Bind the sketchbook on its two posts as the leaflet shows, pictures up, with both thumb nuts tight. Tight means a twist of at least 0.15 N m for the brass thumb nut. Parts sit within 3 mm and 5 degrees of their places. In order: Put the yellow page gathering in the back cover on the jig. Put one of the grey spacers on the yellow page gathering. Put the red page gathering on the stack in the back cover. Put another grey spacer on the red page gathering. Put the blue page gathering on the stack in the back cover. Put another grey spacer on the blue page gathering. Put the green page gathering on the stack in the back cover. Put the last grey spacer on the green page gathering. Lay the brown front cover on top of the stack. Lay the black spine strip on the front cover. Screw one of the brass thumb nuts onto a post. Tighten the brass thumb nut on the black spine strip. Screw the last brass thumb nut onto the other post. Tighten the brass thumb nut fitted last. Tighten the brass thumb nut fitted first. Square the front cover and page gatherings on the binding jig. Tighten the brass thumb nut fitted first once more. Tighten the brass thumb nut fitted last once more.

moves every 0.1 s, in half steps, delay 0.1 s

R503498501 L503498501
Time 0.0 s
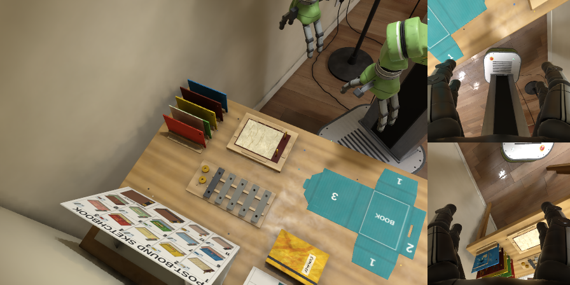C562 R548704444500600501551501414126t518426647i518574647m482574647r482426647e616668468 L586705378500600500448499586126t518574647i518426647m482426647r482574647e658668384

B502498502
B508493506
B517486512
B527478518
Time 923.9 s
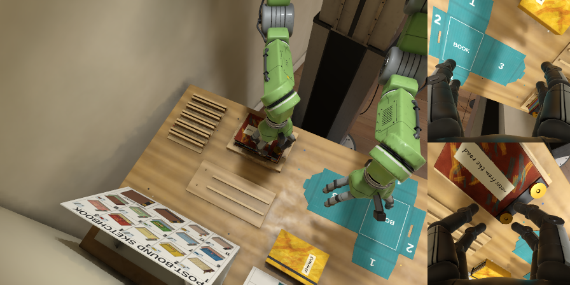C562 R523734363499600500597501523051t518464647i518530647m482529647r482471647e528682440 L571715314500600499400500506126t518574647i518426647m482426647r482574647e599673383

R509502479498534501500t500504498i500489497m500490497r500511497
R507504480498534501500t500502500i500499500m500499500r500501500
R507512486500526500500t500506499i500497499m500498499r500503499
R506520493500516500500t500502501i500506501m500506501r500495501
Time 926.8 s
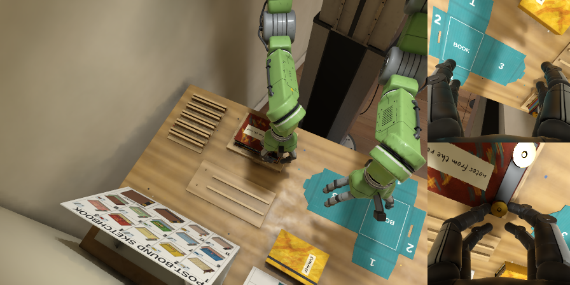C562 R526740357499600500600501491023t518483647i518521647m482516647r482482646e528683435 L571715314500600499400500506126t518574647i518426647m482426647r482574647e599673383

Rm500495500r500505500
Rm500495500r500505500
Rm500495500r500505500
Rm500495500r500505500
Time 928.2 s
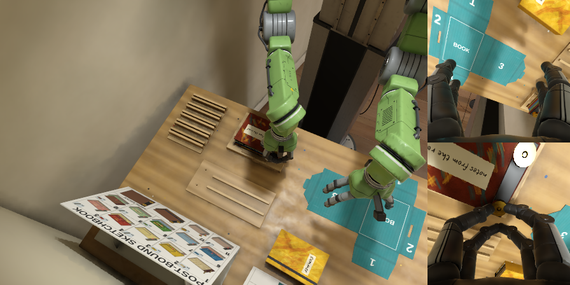C562 R526740357499600500600501491011t518488645i518515644m482503645r482496644e528683435 L571715314500600499400500506126t518574647i518426647m482426647r482574647e599673383

R499500503500512500500
hold
hold
R501500502497506499500
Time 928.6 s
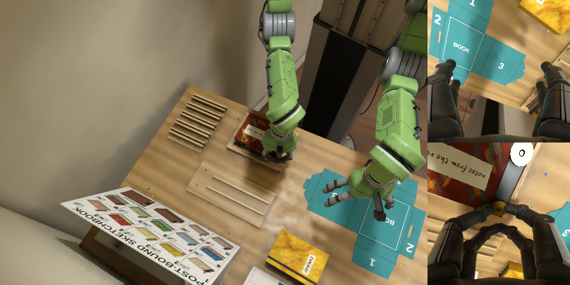C562 R525740357499600501599502486011t518487645i518515644m482503645r482496644e528683434 L571715314500600499400500506126t518574647i518426647m482426647r482574647e599673383

R499500503497512499500
R499500503500510500500
R501500502500506500500
hold
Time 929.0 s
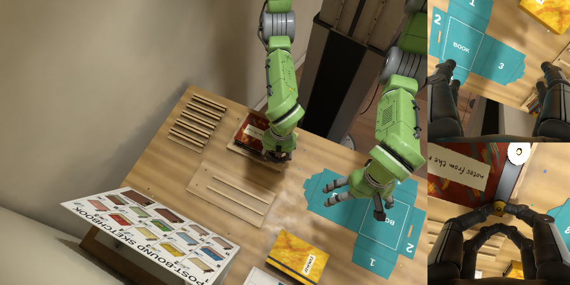C562 R525740357499600500598501481012t518487645i518515644m482503645r482496644e528683435 L571715314500600499400500506126t518574647i518426647m482426647r482574647e599673383

hold
hold
R501500502500506500500
R499502503500512500500
hold
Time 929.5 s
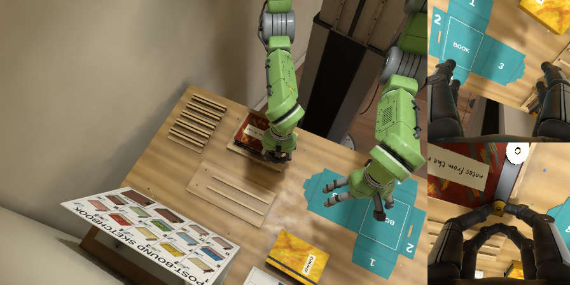C562 R525740357499600500598501478012t518487645i518515644m482503645r482496644e528683435 L570715314500600499400500506126t518574647i518426647m482426647r482574647e599673383

Ri500478490m500475485
Rr500523487
hold
Rt500512495i500484494m500481490r500518491
Rt500504498i500494498m500493497r500506497
Rt500499500i500501500m500500499r500499500
Rt500499500m500501500r500499500
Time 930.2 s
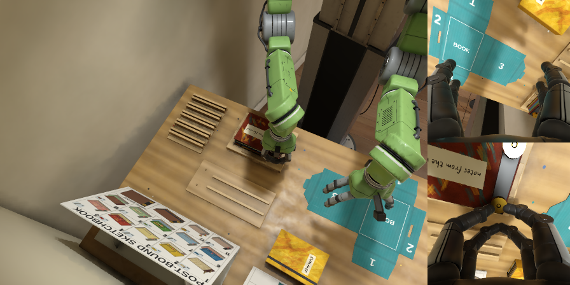C562 R525740357499600500597501476010t518488645i518514645m482504646r482496645e528683435 L571715314500600499400500506126t518574647i518426647m482426647r482574647e599673383

Rt500498500i500501499m500501499r500499499
Rt500498500i500502500m500502500r500498500
Rt501495500i500506500m500506500r500493500
Rt501488501i500512502m500518501r500482502
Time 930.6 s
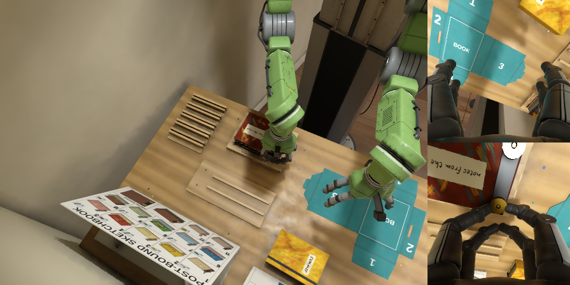C562 R525740357499600501597501475016t518484645i518516644m482507646r482493645e528683435 L571715314500600500400500506126t518574647i518426647m482426647r482574647e599673383

Rt501486501m500518500r500483501
Rt500491501m500513500r500487501
Rt500499500i500501500m500506500
Rt500503500i500499500
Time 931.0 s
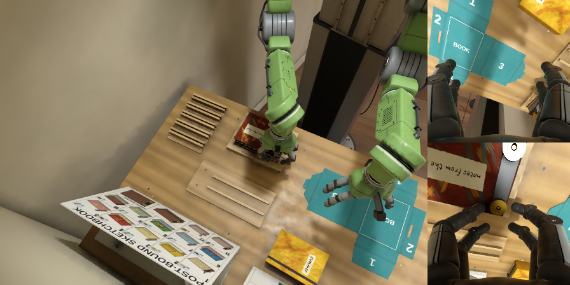C562 R525741357499600500597501475040t519471646i518527646m482524646r482476646e528683435 L571715314500600499400500506126t518574647i518426647m482426647r482574647e599673383

R501498502
hold
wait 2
R502498504500494500500
R502498506500488500500
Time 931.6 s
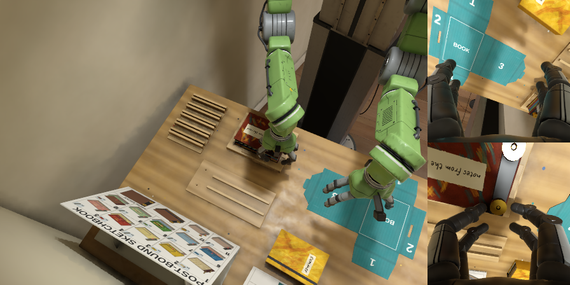C562 R525740357499600500597501475036t519474646i518526646m482525646r482475646e528683435 L571715314500600499400500506126t518574647i518426647m482426647r482574647e599673383

R502498506500484500500
R502500506500484500500
hold
hold
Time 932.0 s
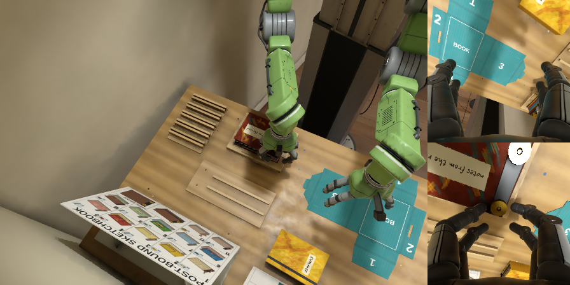C562 R525740358499600500599501485036t519474646i518526646m482525646r482475646e528683435 L571715314500600499400500506126t518574647i518426647m482426647r482574647e599673383

hold
Rt500505500i500496500m500496500r500504500
Rt500509500i500490500
Rt500504500i500494500m500496500r500504500
Rt500504500i500496500m500496500r500504500
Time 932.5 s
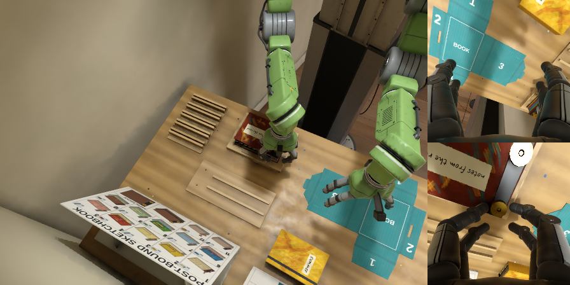C562 R526740358499600500599501486027t519479646i518522646m482523646r482477646e528683436 L571715314500600499400500506126t518574647i518426647m482426647r482574647e599673383

Ri500501500m500496500r500504500
Rm500496500r500504500
Rt500507497i500488496m500490496r500510496
Rt500515494i500476491m500479491r500521491
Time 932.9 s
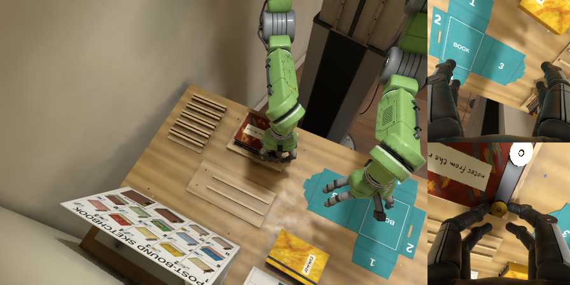C562 R526740358499600500599501486023t519482647i518521646m482518646r482482646e528683436 L571715314500600499400500506126t518574647i518426647m482426647r482574647e599673383

Rt500520491i500470486m500475487r500525487
Rt500516493i500476490m500487494r500513494
Rt500513495i500481493m500495499r500505499
Rt500510496i500485495m500499500r500501500
Rt500506498i500491497m500504502r500496502
Rt500506499i500492498m500504502r500496502
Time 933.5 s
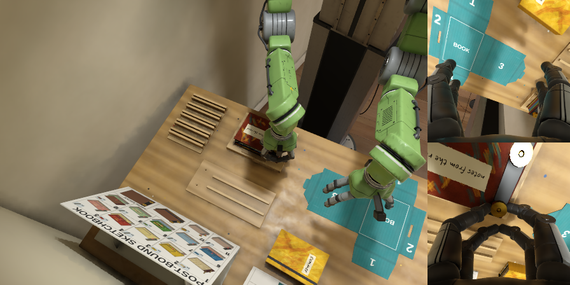C562 R526740358499600500599501486016t519484646i518516646m482505642r482495642e528683436 L571715314500600499400500506126t518574647i518426647m482426647r482574647e599673383

Rt500504499i500494498m500505502r500495502
R498498501500502500500i500495499m500504502r500496502
R496498500500506500500t500503499i500496499m500504502r500496502
R496498500500506500500
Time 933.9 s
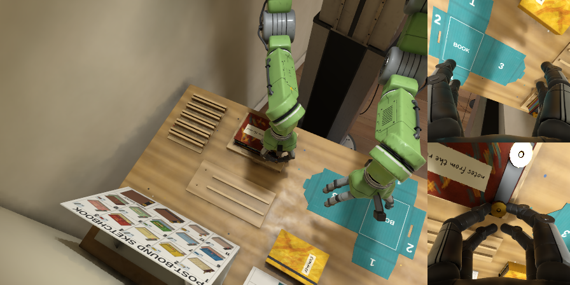C562 R525740358499600500599501486017t519484646i518517646m482511644r482489644e528683435 L571715314500600499400500506126t518574647i518426647m482426647r482574647e599673383

R498498501
hold
hold
hold
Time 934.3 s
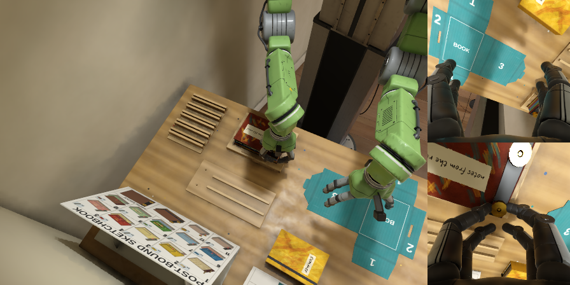C562 R525740358499600501599501483016t519485646i518517646m482513645r482487645e528683435 L571715314500600499400500506126t518574647i518426647m482426647r482574647e599673383

Rm500501500r500499500
Ri500497500m500502501r500498501
R498500501500504500500t499500501i500498500
R498498501498508501500m500502501
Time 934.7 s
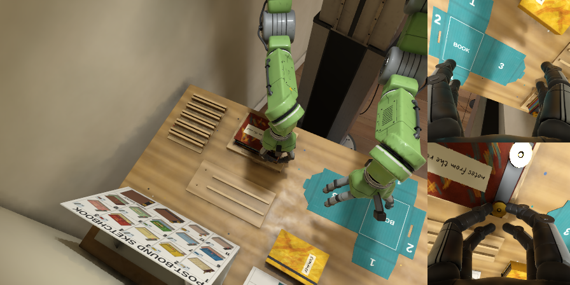C562 R525740358499600501599501483015t519486646i518516646m482514645r482486645e528683435 L571715314500600499400500506126t518574647i518426647m482426647r482574647e599673383

R498498501498508501500r500499500
Rr500499500
R499500503500502500500i500498499m500501500
Rr500499500
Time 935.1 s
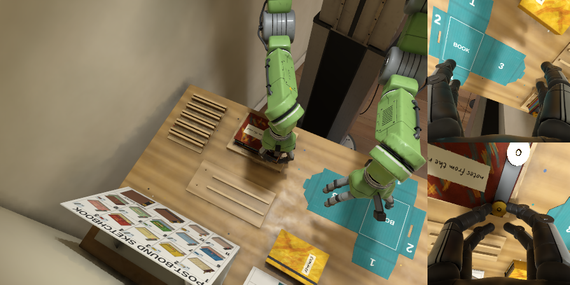C562 R525740357499600500598501479016t518485647i518517647m482515646r482485646e528683435 L571715314500600499400500506126t518574647i518426647m482426647r482574647e599673383

hold
R499500503500504500500i499498500
R499500503500508500500
R498498501500508500500
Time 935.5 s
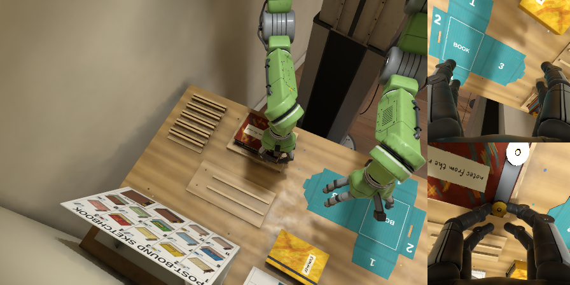C562 R525740358499600500597501477017t518485647i518517647m482516646r482484646e528683435 L571715314500600499400500506126t518574647i518426647m482426647r482574647e599673383

hold
R501500502
hold
hold
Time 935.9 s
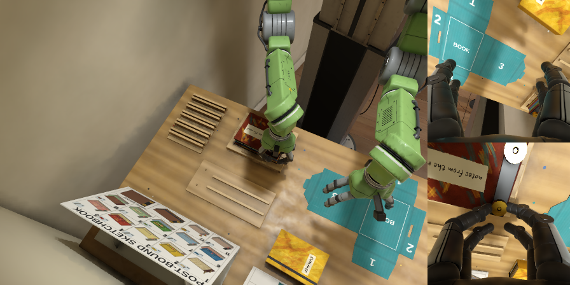C562 R524740357499600500597501474016t518485647i518517647m482516646r482484646e528683435 L571715314500600499400500506126t518574647i518426647m482426647r482574647e599673383

hold
Ri500499500
Rt500499500i500501500
Rm500501500r500499500
Rt500498500i500502500m500502500r500498500
Rt500497500i500503500m500503500r500497500
Rt500493500i500506500m500506500r500494500
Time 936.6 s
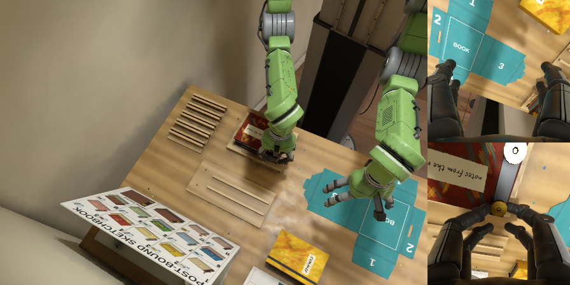C562 R524740357499600500597501474019t518483647i518518647m482517646r482483646e528683435 L571715314500600499400500506126t518574647i518426647m482426647r482574647e599673383

Rt500492499i500507499m500508500r500492500
hold
Rt500497500i500503500
hold
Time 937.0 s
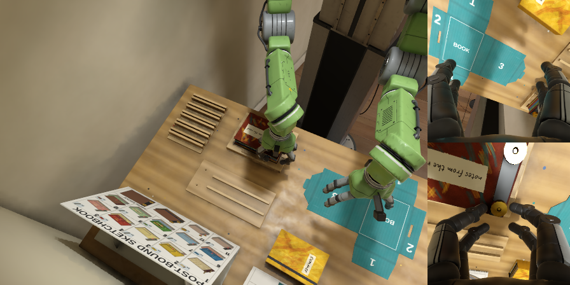C562 R524740357499600500597501474034t518475646i518525646m482525646r482475646e528683435 L571715314500600499400500506126t518574647i518426647m482426647r482574647e599673383

hold
R499498503500506500500
R497498503500510500500
hold
hold
